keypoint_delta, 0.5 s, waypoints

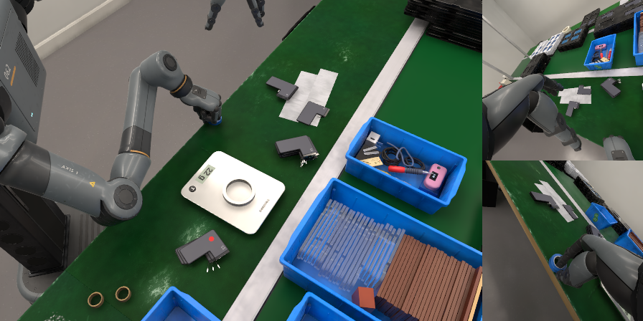R -93 795 752, 0 100 1, 100 0 -6, 0, tips 15 38 123, 24 55 125, 6 44 70, -13 40 62. L -15 499 781, 0 100 0, -98 0 -21, 96, tips 17 13 122, 29 -106 123, 6 -107 125, -18 -107 121. Camera 811, 0 80 60, 100 0 0

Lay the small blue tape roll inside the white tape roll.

R507439478500500499500500499t503510497i499489495m500500496r500500496 L500500500
